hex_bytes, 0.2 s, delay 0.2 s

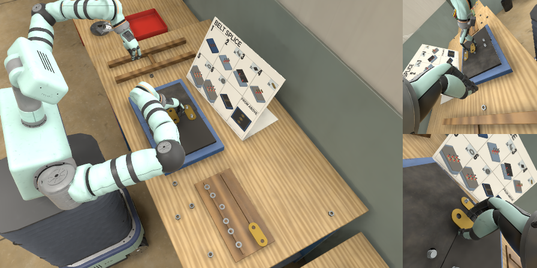R -110 970 738, 1 100 0, 91 -1 42, 29, tips 13 17 105, 17 59 105, 4 59 105. L -276 884 966, -1 100 0, -78 -1 63, 0, tips 11 -40 102, 18 -37 104, 3 -41 105. Base. Camera 1887, 0 83 55, 100 0 0

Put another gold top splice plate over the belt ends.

8097FE823800800800D28800800800800800800800800800800800800800800800FFF800800800800800800800800800800800800
